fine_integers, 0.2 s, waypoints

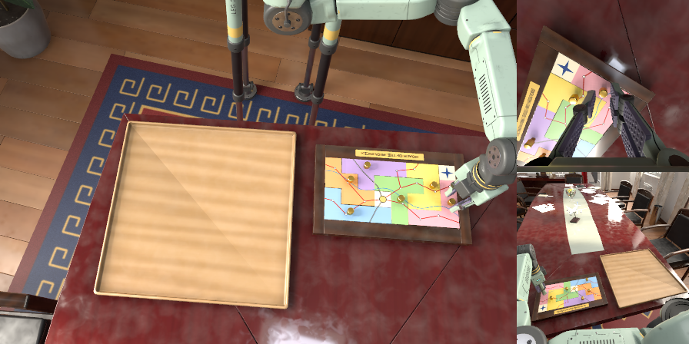R 629 404 66, 0 0 -100, 88 47 0, 24. Base. Camera 958 -45 1050, -36 -1 -93, -3 100 0
62894,40426,6586,16123,26958,8,2398,0,0,0

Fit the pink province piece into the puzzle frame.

61658,39133,14562,16107,26940,-52,6003,-17,6,1
